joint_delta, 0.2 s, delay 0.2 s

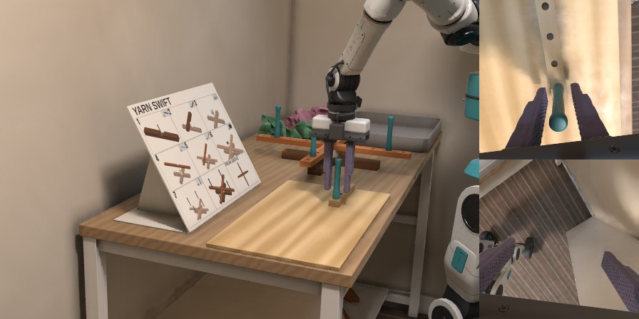R joints -10 121 23 98 122 -95 19, 386 -421 385, 0 0 -100, 0 -100 0, 128. L joints 50 124 -102 128 79 -40 -44, 117 507 57, 0 0 -100, -76 -65 0, 35. Torso joints 404. Base. Camera -1125 1395 512, 86 -43 -25, -44 -90 2

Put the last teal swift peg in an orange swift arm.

R500501500500500500500500 L498475479487470518527500
